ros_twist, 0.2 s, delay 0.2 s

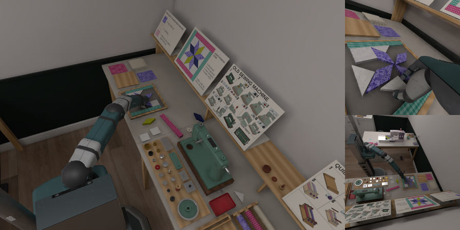R 664 -483 25, 25 14 -96, 48 -88 0, 17, tips 14 25 124, 15 70 125, 7 44 68. Base. Camera -437 -117 1247, 57 -33 -75, -43 -90 7

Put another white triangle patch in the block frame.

twist: {linear: {x: 0.000, y: 0.000, z: -0.002}, angular: {x: -0.06, y: 0.07, z: 0.10}}
gripper: {position: 0.002}
thumb: {thumb_x: 0.000, thumb_y: 0.000, thumb_z: 0.000}
index: {index_x: 0.000, index_y: 0.000, index_z: 0.000}
middle: {middle_x: 0.000, middle_y: 0.000, middle_z: 0.000}
cmd_vel: {linear: {x: 0.000, y: 0.000}, angular: {z: 0.00}}
